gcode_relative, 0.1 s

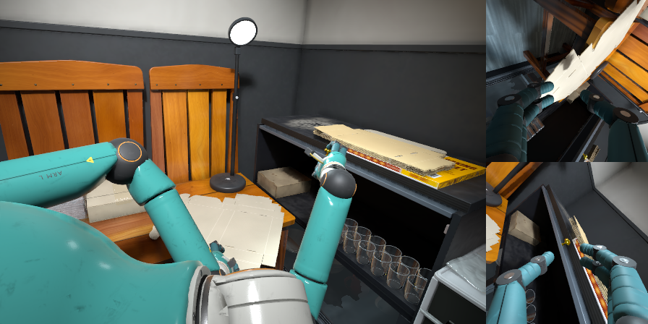R 754 -378 351, 100 -2 -8, 6 -49 87, 39, tips 0 -29 146, 12 27 147, -12 27 146. L 558 -123 83, 87 3 -49, 37 62 69, 40, tips 0 29 145, 12 -28 147, -12 -28 147. Base. Camera -41 -242 626, 92 13 -37, 17 -98 5

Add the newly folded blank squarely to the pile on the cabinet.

T1 G91 G1 X-4.0 Y6.7 Z-4.4 A-4.0 B1.4 C4.6 S39.3
T2 G91 G1 X-3.6 Y-1.8 Z-5.8 A5.8 B-4.1 C-2.1 S39.8
